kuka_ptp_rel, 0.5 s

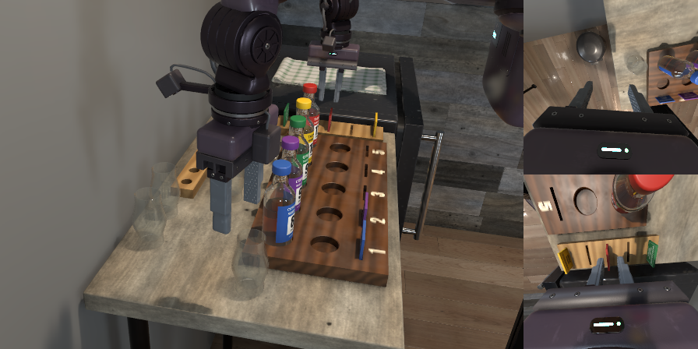R joints 117 65 -129 116 -72 4 48, 410 -308 966, 0 0 -100, 100 0 0, 24. L joints 126 60 -127 100 -82 16 110, 474 352 1057, 0 0 -100, -27 -96 0, 66. Torso joints 781. Base. Camera 351 894 1414, 15 -86 -49, -98 -19 4

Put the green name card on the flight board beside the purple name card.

R: PTP_REL {A1 -4.97, A2 -11.71, A3 0.80, A4 -19.76, A5 3.87, A6 7.02, A7 -7.37}
L: PTP_REL {A1 0.13, A2 0.14, A3 0.02, A4 0.19, A5 -0.09, A6 -0.04, A7 0.05}
